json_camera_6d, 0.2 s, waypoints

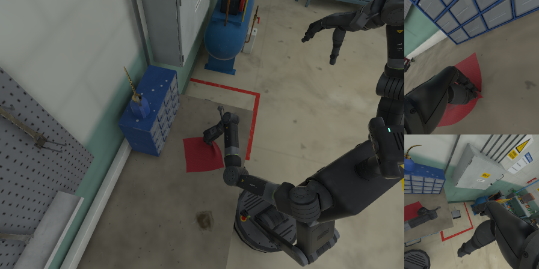R 367 -268 675, -4 48 88, -51 -77 40, 96, tips 15 -12 123, 21 106 124, 4 106 125, -13 107 122, -28 104 102. L 42 29 1298, -3 48 88, 94 -28 19, 0, tips 14 -40 125, 22 -51 126, 5 -51 126, -13 -47 121, -28 -49 109. Camera 1169, 4 -48 -88
{"right": {"position": [0.367, -0.268, 0.675], "rotation": [-0.862, 0.428, -0.272, -0.506, -0.766, 0.397], "gripper": 0.096, "thumb": [0.015, -0.012, 0.123], "index": [0.021, 0.106, 0.124], "middle": [0.004, 0.106, 0.125], "ring": [-0.013, 0.107, 0.122], "little": [-0.028, 0.104, 0.102]}, "left": {"position": [0.042, 0.029, 1.298], "rotation": [-0.331, -0.835, 0.440, 0.943, -0.276, 0.186], "gripper": 0.000, "thumb": [0.014, -0.040, 0.125], "index": [0.022, -0.051, 0.126], "middle": [0.005, -0.051, 0.126], "ring": [-0.013, -0.047, 0.121], "little": [-0.028, -0.049, 0.109]}}

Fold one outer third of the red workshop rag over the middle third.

{"right": {"position": [0.367, -0.268, 0.675], "rotation": [-0.862, 0.428, -0.272, -0.506, -0.766, 0.397], "gripper": 0.096, "thumb": [0.015, -0.012, 0.123], "index": [0.021, 0.106, 0.124], "middle": [0.004, 0.106, 0.125], "ring": [-0.013, 0.107, 0.122], "little": [-0.028, 0.104, 0.102]}, "left": {"position": [0.072, -0.007, 1.319], "rotation": [-0.285, -0.851, 0.440, 0.958, -0.234, 0.168], "gripper": 0.000, "thumb": [0.017, -0.064, 0.116], "index": [0.020, -0.038, 0.121], "middle": [0.004, -0.046, 0.123], "ring": [-0.013, -0.047, 0.121], "little": [-0.028, -0.049, 0.109]}}
